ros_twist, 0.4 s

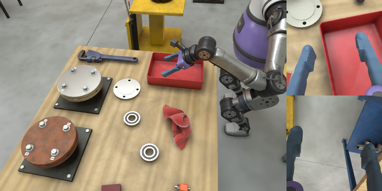R 445 6 201, 0 0 -100, 0 100 0, 100. L 540 534 118, 72 -17 -67, -4 -98 20, 70. Camera 455 1271 809, 17 -62 -77, -98 -20 -6

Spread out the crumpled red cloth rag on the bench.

right_twist: {linear: {x: 0.000, y: 0.000, z: 0.000}, angular: {x: 0.00, y: 0.00, z: 0.00}}
right_gripper: {position: 0.100}
left_twist: {linear: {x: 0.035, y: 0.030, z: -0.002}, angular: {x: 0.14, y: 0.28, z: 0.24}}
left_gripper: {position: 0.070}
